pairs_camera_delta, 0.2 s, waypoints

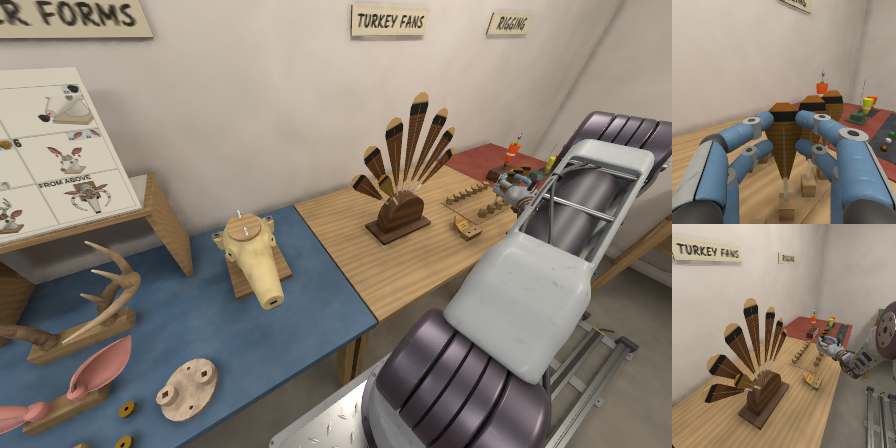R 653 -163 849, 18 -64 75, 98 12 -13, 24, tips 19 -19 145, 18 21 146, -18 21 146, -18 -22 146. Base. Camera 590, 0 -76 -65

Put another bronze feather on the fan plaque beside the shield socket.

position x=+0 y=-1 z=+1 rotation rx=+0.1 ry=+0.0 rz=+0.0 grip=+26 thumb thumb_x=+0 thumb_y=-16 thumb_z=+1 index index_x=+0 index_y=+13 index_z=+1 middle middle_x=+0 middle_y=+13 middle_z=+1 ring ring_x=+0 ring_y=-12 ring_z=+1 | base forward=+0 left=+0 turn_left=+0.0
